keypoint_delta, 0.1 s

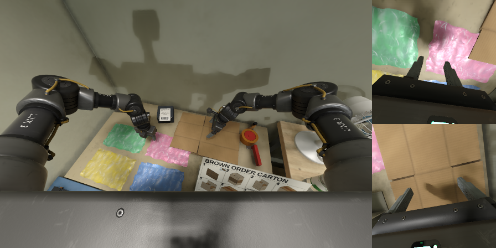R 157 689 429, -33 94 10, 27 0 96, 110. L -226 692 364, 0 100 0, 96 1 -27, 50. Base. Head 0 56. Camera 784, 0 83 56, 100 0 0

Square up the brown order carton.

R500517500 L501509500 E501500
